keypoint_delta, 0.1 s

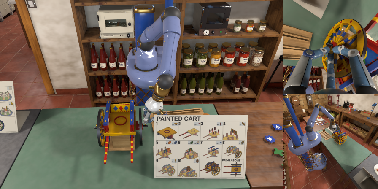R 13 789 831, -33 94 -1, -94 -33 -2, 7, tips 0 -11 146, 12 8 145, -8 5 146. Base. Camera 937, -1 60 80, 100 2 0

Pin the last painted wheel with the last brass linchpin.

R496505500498499501512505502t499505497i494497497m507496496 B500500500
